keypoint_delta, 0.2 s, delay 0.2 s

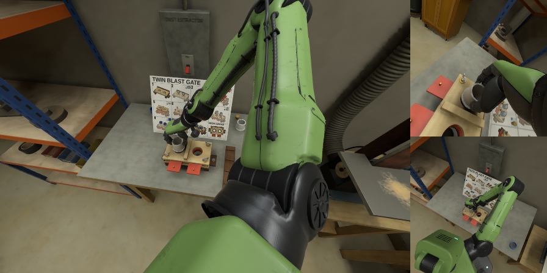R -122 494 360, -1 100 1, -98 -1 17, 40, tips 15 18 124, 23 73 125, 6 73 125, -10 43 55. Base. Head -49 52. Camera 618, 0 78 62, 100 0 0

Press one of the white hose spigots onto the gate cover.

R500502500486501503515501498t501518496i500491499m500491497r500500500 B500500500
